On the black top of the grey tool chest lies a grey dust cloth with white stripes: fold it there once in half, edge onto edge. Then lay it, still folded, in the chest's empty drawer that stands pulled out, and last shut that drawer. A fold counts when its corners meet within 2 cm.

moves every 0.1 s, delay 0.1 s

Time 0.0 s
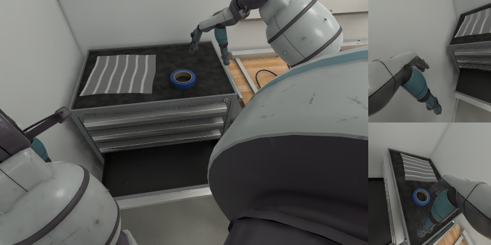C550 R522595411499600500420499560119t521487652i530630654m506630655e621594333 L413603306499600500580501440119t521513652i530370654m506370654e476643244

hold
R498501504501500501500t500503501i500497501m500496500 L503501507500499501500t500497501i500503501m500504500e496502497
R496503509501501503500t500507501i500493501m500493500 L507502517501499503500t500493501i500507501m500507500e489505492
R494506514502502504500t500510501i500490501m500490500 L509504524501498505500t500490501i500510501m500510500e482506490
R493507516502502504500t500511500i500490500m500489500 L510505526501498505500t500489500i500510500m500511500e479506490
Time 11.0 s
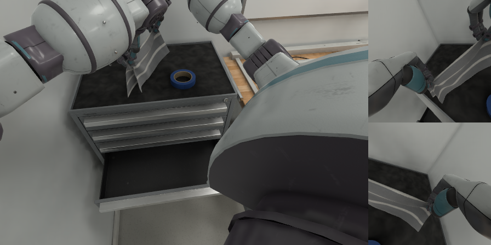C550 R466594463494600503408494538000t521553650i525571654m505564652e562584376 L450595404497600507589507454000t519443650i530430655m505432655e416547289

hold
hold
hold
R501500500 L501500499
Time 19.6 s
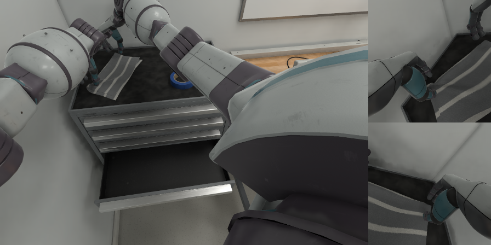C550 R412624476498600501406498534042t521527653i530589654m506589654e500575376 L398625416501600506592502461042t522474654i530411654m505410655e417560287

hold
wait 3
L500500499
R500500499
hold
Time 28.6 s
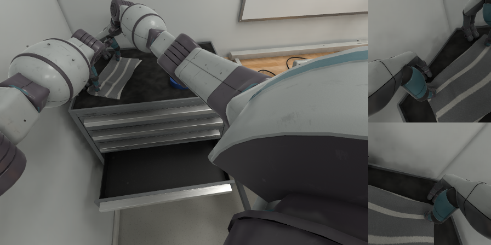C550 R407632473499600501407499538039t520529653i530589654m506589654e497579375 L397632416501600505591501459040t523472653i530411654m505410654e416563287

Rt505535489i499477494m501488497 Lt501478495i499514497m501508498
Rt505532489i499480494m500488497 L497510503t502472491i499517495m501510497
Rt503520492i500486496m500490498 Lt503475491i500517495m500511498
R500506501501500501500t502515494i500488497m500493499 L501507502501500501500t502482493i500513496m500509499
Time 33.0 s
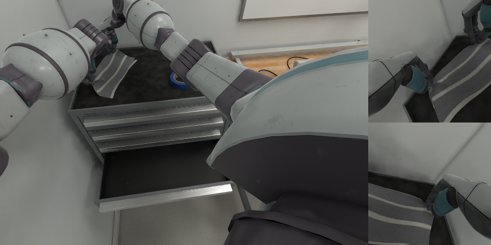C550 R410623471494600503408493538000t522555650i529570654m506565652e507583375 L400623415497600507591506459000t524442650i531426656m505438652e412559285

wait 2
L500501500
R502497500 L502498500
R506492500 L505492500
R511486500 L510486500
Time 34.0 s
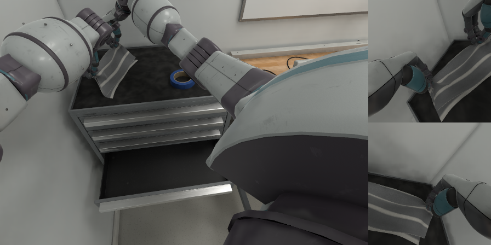C550 R418614471494600503408494538000t522555650i529570654m506565652e514583377 L406614415496600508591506459000t525443650i530426656m505438652e412555285

R536473496 L533473497e503484504
R542472494 L537473495
R546476492499500500500 L541476493
R547484491499500499500 L541484491499501499500
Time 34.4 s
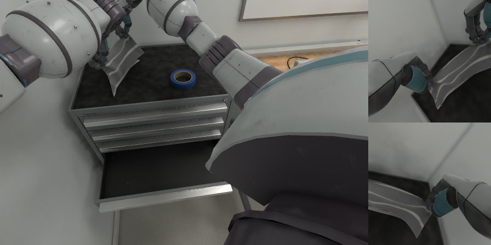C550 R433602469495600503408494538000t522555650i529570654m506565652e529582379 L421602413497600507591506459000t525443650i530426656m505437652e413549286

R543488491 L538488492
R537491493498500499500 L532492493499501499500e506494504
R531494493 L528494494e506494504
R526495494 L523495495e506496503
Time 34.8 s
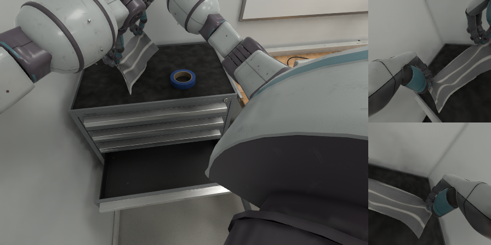C550 R450597465496600502408495538000t522555650i529570654m506565652e546583378 L436598409498600507590505458000t525443650i530426656m505437652e415547288

R521497495499500499500 L518497495499500499500
R514497498 L512498497
R506500499 L505500498
hold
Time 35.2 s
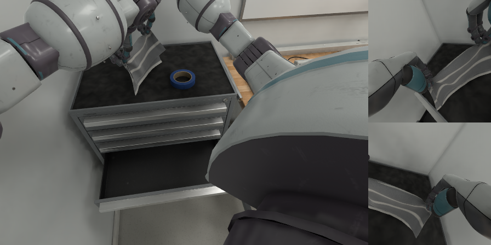C550 R458596463497600502407496538000t522555650i529570654m506565652e554583378 L443596408499600507590504458000t525443650i530426656m505437652e416546289

hold
R500500500
hold
hold
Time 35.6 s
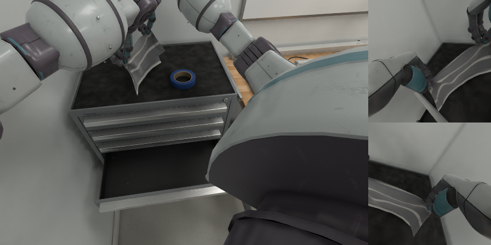C550 R458596463497600501407497538000t522555650i529570654m506565652e555583377 L443596407499600506591504458000t525443650i530426656m505437652e417546289

L500499500
R499500501
hold
hold
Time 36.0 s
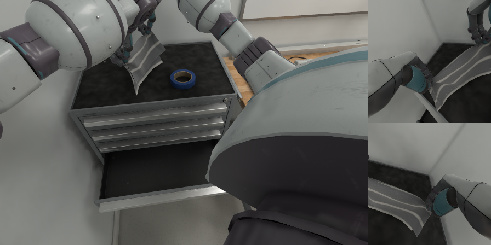C550 R458596463497600501407497538000t522555650i529570654m506565652e555583377 L443596407499600506591504458000t525443650i530426656m505437652e417546289

hold
hold
hold
hold
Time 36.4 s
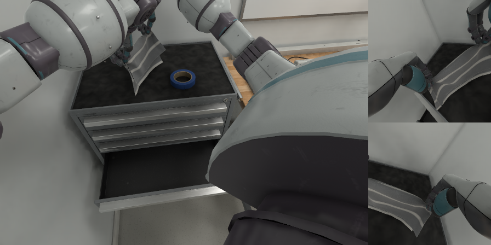C550 R458596463497600501407497538000t522555650i529570654m506565652e554583377 L443596407499600506591504458000t525443650i530426656m505437652e417546289

hold
hold
hold
hold
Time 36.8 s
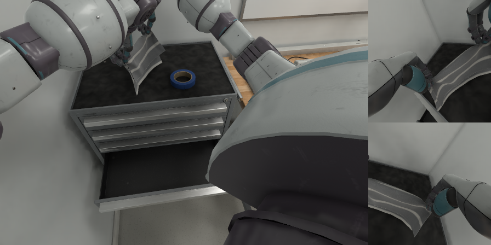C550 R458596463497600501407497538000t522555650i529570654m506565652e555583377 L443596407499600506591504458000t525443650i530426656m505437652e417546289

hold
hold
hold
hold
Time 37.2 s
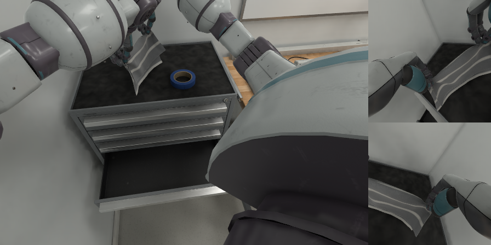C550 R458596463497600501407497538000t522555650i529570654m506565652e555583377 L443596407499600506591504458000t525443650i530426656m505437652e417546289

hold
hold
hold
R494501505 L494501506500504500500
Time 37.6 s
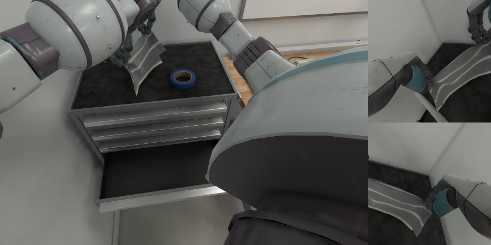C550 R458596463497600501407497538000t522555650i529570654m506565652e555583377 L443596407499600506591504458000t525443650i530426656m505437652e417546289

R489504510 L488503510500507500500
R487511510 L486511510500506500500
R490518507 L490518507500504500500
R495522504 L496522504
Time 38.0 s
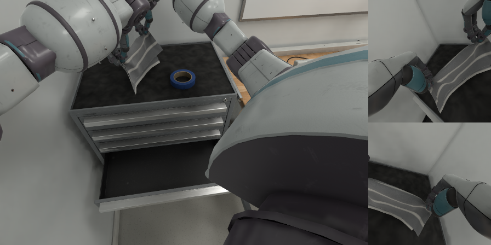C550 R454599467497600501407497538000t522555650i529570654m506565652e550583378 L439599411499600506587503451000t525443650i530426656m505437652e416547289

R499522501 L499522502501501500500e499509499
R501524499 L501523500
R500524499 L499523499
R499522500 L499522499
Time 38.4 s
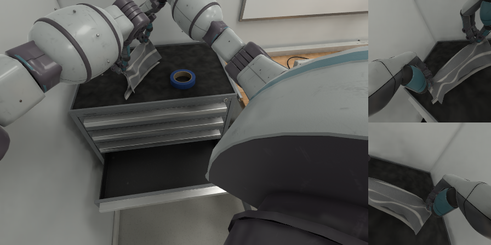C550 R453609467497600501407497538000t522555650i529570654m506565652e549586377 L438609412499600506586504450000t525443650i530426656m505437652e416551288

R499518501 L499519500
R500510501 L500511501
hold
hold
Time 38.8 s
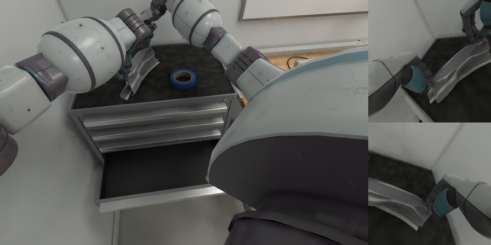C550 R453615467497600501408497538000t522555650i529570654m506565652e549589375 L438615412499600506586504450000t525443650i530426656m505437652e417556288

R500500499
hold
hold
R499501501
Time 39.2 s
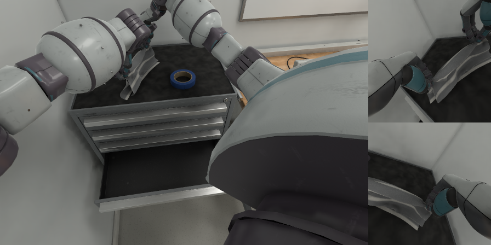C550 R453615467497600501408497538000t522555650i529570654m506565652e549589376 L438615412499600506586504450000t525443650i530426656m505437652e417556288

L500500500
L500500500
R500500500
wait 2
R500494499500501500500 L498495499500499500500
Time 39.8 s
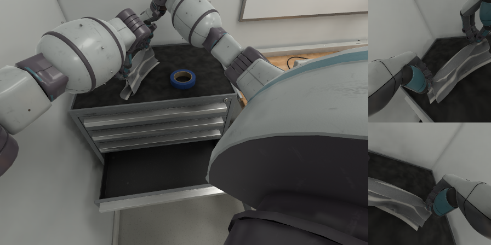C550 R453615467497600501408497538000t522555650i529570654m506565652e549589376 L438615412499600506586504450000t525443650i530426656m505437652e417556288

R501488497500502500500 L497489498500498500500
R504485494500502500500 L496485497500498500500
R507487492500502500500 L496486495500498500500
R508491491500503500500 L495490495500498500500e495492498
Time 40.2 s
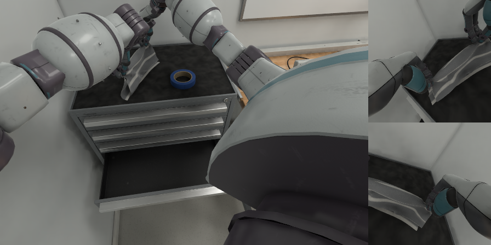C550 R453611466497600501408497540000t522555650i529570654m506565652e551588376 L437612411499600506587504452000t525443650i530426656m505437652e416554287

R507495492 L496495496500498500500
R505499495500501500500
R502500498 L500501499499499500500
hold
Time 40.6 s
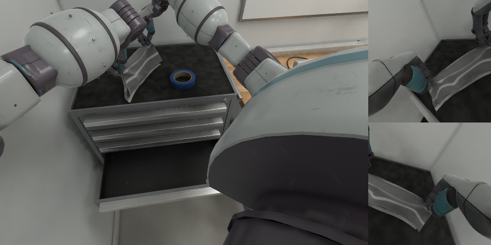C550 R456609463497600502409496542000t522555650i529570654m506565652e556589375 L435609410499600507589504454000t525443650i530426656m505437652e414552287

L500499500
hold
hold
hold
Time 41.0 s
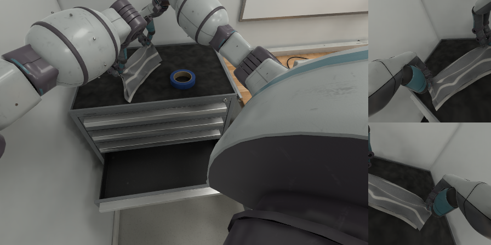C550 R456609463497600502410496542000t522555650i529570654m506565652e556589375 L435609409499600506589504454000t525443650i530426656m505437652e414552287

R500499500 L500499499
hold
hold
hold
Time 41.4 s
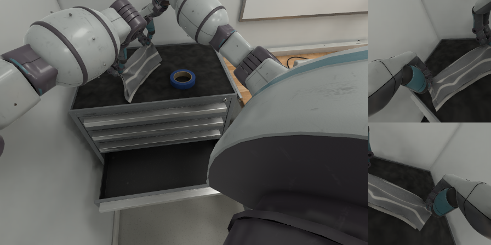C550 R456609463497600502409496542000t522555650i529570654m506565652e556589375 L435609409499600506589504454000t525443650i530426656m505437652e414552287

hold
hold
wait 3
R501498499499500498500 L505498499499498498500
R502496499498500496500 L509496497498497496500
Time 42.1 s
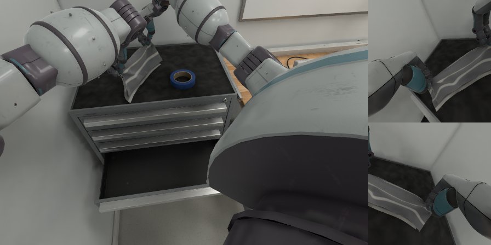C550 R456609463497600502409496542000t522555650i529570654m506565652e556589375 L435609409499600506589504454000t525443650i530426656m505437652e414552287

R503496499498500495500 L513496496498497495500
R504498498497500494500 L513499495498499494500
R503501498497500494500 L512501495497500494500
R501502500498500495500 L507502497497500496500
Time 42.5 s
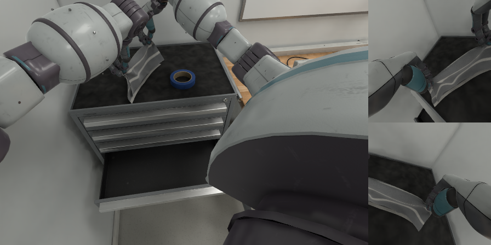C550 R458608462504600498409504542000t522555650i529570654m506565652e554586376 L440608407506600503590496457000t525443650i530426656m505437652e415553288

R500507500 L503506499
R499510501 L499511501500500499500
R496514502500500501500 L496513502
R493514503501500502500 L493514502501500501500
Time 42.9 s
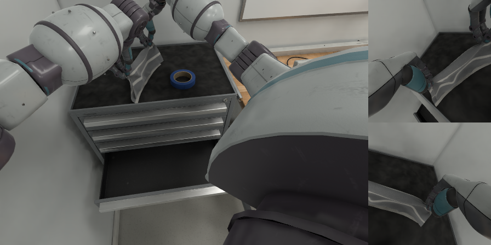C550 R458610462508600496410509542000t522555650i529570654m506565652e552586377 L442610407510600501590492458000t525443650i530426656m505437652e416555288

R491515504501500502500 L490515503501500502500e499503500
R490515503501500502500 L489515504501500503500
R493510502 L492509503
R498503501
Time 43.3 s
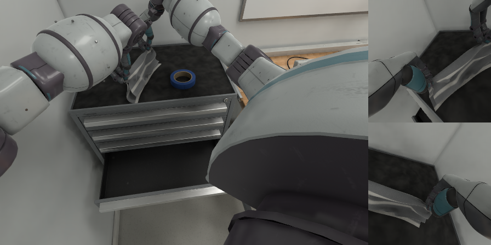C550 R455616463505600497409506542000t522555650i529570654m506565652e550588376 L438616408507600502590494458000t525443650i530426656m505437652e416557287

L500500500
hold
hold
hold
